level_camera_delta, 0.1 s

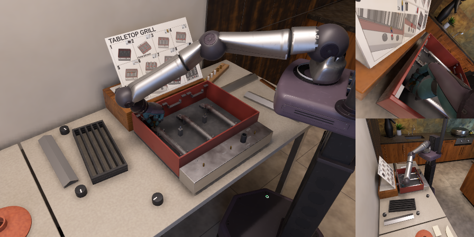R -98 765 898, 5 100 3, 73 -6 68, 2, tips 16 40 123, 25 58 126, 6 55 125, -10 43 56, -22 42 51. Base. Camera 833, 0 64 77, 100 -1 0

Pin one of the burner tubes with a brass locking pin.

R500500500500500500498t500515494i497489497m500492496r500500500l500500500 B500500500
